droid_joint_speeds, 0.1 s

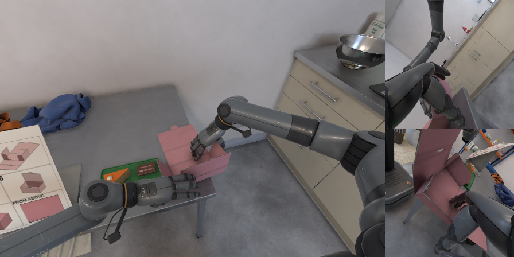R joints 44 56 -55 95 95 -63 -65, 546 -176 824, 9 -9 -99, -15 98 -11, 96, tips 17 -12 122, 29 109 122, 6 108 125, -18 107 121. L joints 22 60 -63 115 -55 21 80, 362 -23 882, 20 -51 -84, 8 86 -51, 96, tips 17 13 122, 29 -106 123, 6 -107 124, -18 -107 120. Torso joints 669. Base. Camera 126 -16 1424, 67 -14 -73, -21 -98 0

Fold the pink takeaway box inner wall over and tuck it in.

[-0.01, 0.00, 0.00, 0.03, -0.01, 0.01, 0.02, 0.02, 0.000, 0.029, 0.010, -0.005, -0.026, 0.013, 0.000, -0.027, -0.001, 0.002, -0.023, -0.003, 0.32, -0.28, 0.11, -0.60, 0.33, 0.78, -0.27, 0.00, 0.000, 0.000, 0.000, 0.000, 0.000, 0.000, 0.000, 0.000, 0.000, 0.000, 0.000, 0.000, 0.000, 0.000, 0.000, 0.00]
